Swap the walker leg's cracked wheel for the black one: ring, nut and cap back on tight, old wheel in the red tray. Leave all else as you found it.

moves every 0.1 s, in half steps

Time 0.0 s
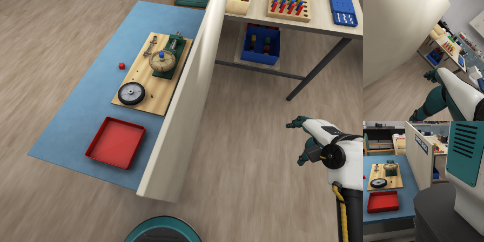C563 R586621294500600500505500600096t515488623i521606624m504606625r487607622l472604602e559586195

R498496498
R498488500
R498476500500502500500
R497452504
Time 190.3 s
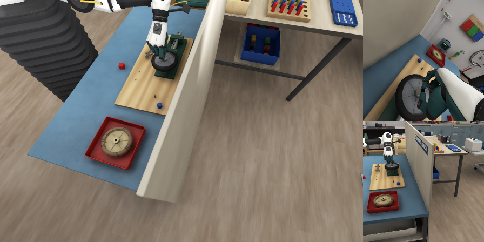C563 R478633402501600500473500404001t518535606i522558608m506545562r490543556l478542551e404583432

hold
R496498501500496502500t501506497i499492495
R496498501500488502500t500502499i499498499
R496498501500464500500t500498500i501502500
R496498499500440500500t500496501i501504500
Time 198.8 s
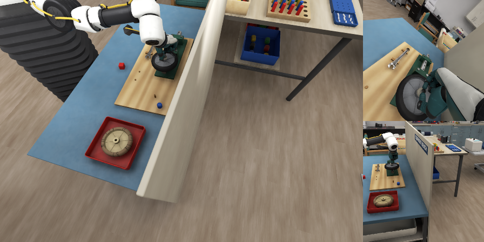C563 R479633402500600500531500595003t517534607i519559609m506544574r490540566l479539559e399583399

R496496499498550500500t501507496i501492495m500500497r500500497l500500497
R494496499500560498500t501511495i502489493
R494496499500564498500m500500497r500500497
R494496499500576500500t501510495i502487493m500500497r500500497l501501498
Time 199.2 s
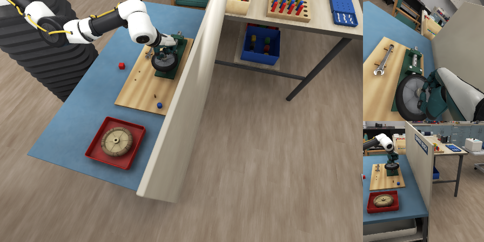C563 R479633402500600500566500576001t518535606i518559608m506544571r490540563l479540557e387594392

R494496499500588500500m500500497r500500497l501501498
R494498501500594500500m500500497r500500497l500501498
R494498501500598500500i503487492m500500497r500500497l500500498
R494498501500602500500
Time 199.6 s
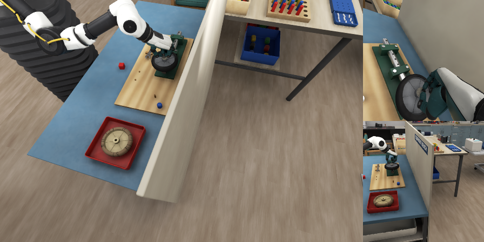C563 R479633401500600500598500518001t518535606i518559609m507544567r490540560l479541554e378604395

R494498501500608500500m500500497r500501498l500501498
R493498503498614500500
R493498505498618500500
R493498505498620502500t500509496m500501498r500501499l500500499
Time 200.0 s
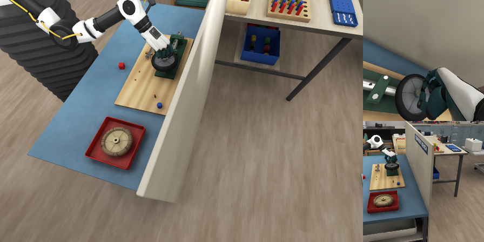C563 R478633401500600501580500440001t518535606i521559609m507544564r490541558l478542552e381608413

R495498505498616502500
R495498505498612502500
R495498505498596500500t501509496r499501499
R497498504498576502500
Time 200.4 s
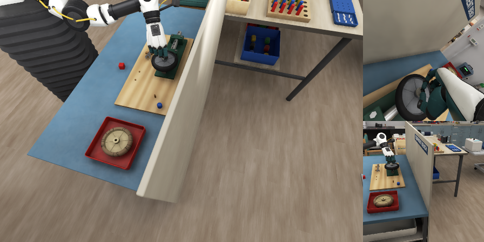C563 R478633402501600500514500401001t518535606i521558609m507545562r490542557l478541551e394597428

R497498504500564502500
R497498504500560500500
R497498504500540500500
hold
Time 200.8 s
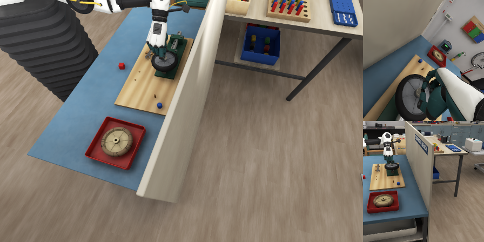C563 R478633402501600500474500403001t518535606i521558608m507545562r490542556l478541551e403583432

hold
hold
R498498502500496500500t501505498i500492495
R498498502500488500500t500501500i500499500
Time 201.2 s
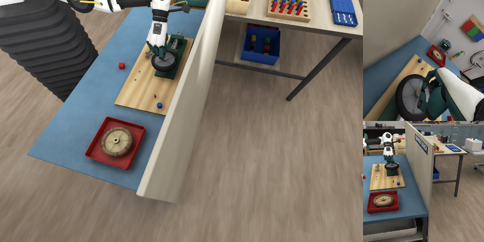C563 R478633402501600500475500403001t518535606i521558608m507545562r490542556l478541551e403583432

R498498502500466500500t500498500i500502500
R498500500500442502500t500496500i500504500
R496498499500432502500
R496496499500420500500i500502500
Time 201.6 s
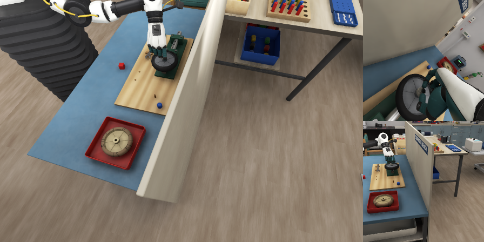C563 R478633402500600500515500401007t518531606i521562609m507545562r490542556l478541551e396595429

R498496500500402498500i499502500m500499504r500499502l500499501
R498496498500388500500i498501500m500499506r500498506l501498505
R498494498500382500500m500500506l500499504
R500496500500380498500i498500499m500500506
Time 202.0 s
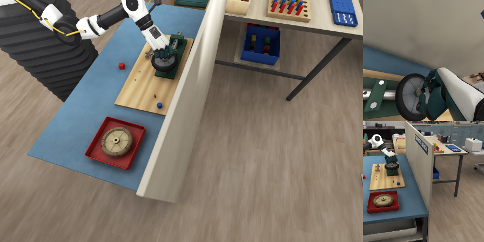C563 R478633401499600500583501444007t518531606i519563608m507544569r490540562l478540555e382608415

R502496502500382498500m500500506r500500502l500500502
R502496502502386498500t500500501r500500502
R502494502502392500500r500500502
R500494502502396500500r500500502l501500502
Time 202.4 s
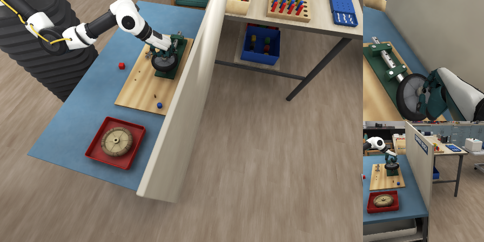C563 R479634401499600499598501522007t518531607i518563608m507544574r490540564l478540557e378605396

R500494502502402498500r500500502
R500494502502406498500
R502494502502414500500l500500501
R501494504502426500500l500499501
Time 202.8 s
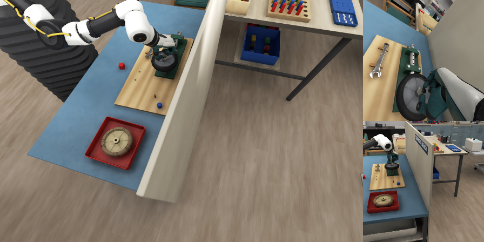C563 R479633402500600499564501577007t518531607i518563608m507544574r490540566l479540559e386595392

R499494504502438500500
R497494504502444500500
R495494503500448500500
R495494503500466500500
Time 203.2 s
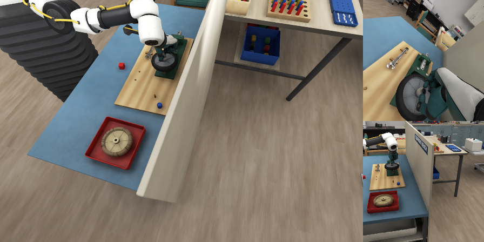C563 R480633402500600500529500596007t518531607i518563608m507544574r490540566l478539560e398584399

hold
hold
hold
hold
R496496501500502500500t500505500i500495500
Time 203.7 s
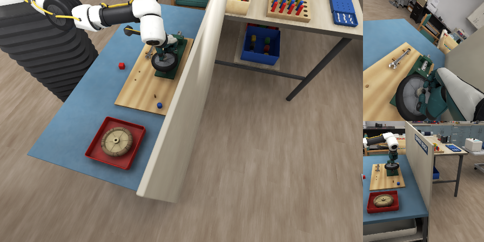C563 R480633402500600500527500596007t518531607i518563608m507544574r490540566l478539560e400581400

R496496501500504500500
R496496501500506500500i501495500
R496496501500508500500t500498499i500499500
R496496499498528500500t500502498i500496498m500500499r500500499l501500499
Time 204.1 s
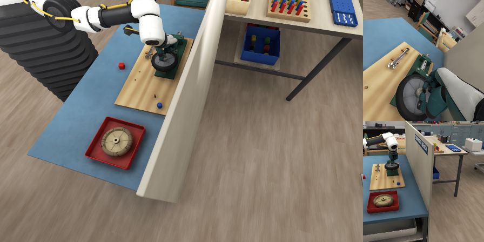C563 R479633402500600500531500595003t518534607i518559608m507544574r490540566l478539560e399583399

R496496499498550500500t501507495i501492495m500500497r500500497l501500497
R494498499500560498500t501511495i502489494
R494498499502564498500t501509495m500500497r500500497l501500497
R494498501500576500500t501510495i503488493m500500497r500500497l501501497
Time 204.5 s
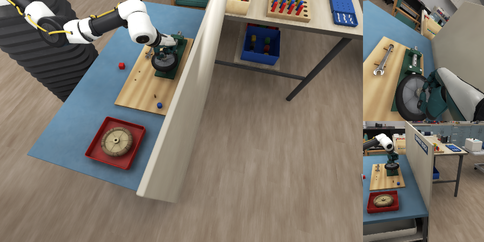C563 R480633402500600500566500575001t518535606i518559608m507544571r490540563l479539556e387594392

R494498501500588500500m500500497
R493498503500594500500m500500497r500500497l500500498
R493498503500598500500m500500497l500500498
R493498503500600500500i498488493m500500497r500501497
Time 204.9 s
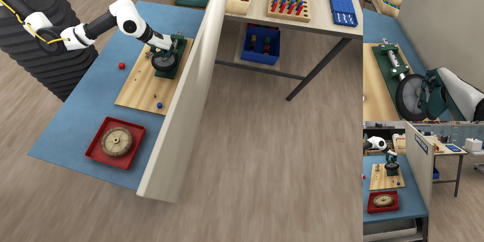C563 R479633401500600500598500518001t517535605i523558608m507544567r490540559l479539553e378604395

R493500503500608500500
R493500503498612500500m500501497l500501499
R493500503498618502500
R493500503500620502500t502509496r500501499l500501499
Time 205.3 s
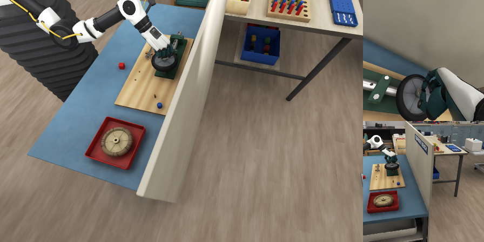C563 R478633402500600501581500441001t518535605i521559608m507545563r490541557l479540552e381608413

R493498503500620502500
R493498503498616502500
R493498505498596502500r500501499l500501499
R493498505498576502500
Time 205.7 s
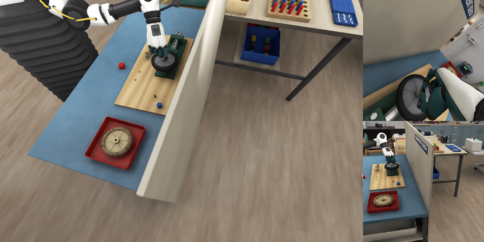C563 R478633402501600501513501401001t518535606i521558608m507545563r490542557l478541551e394597428

R495500503500564502500
R495500503500558502500
R495500503500536502500
hold
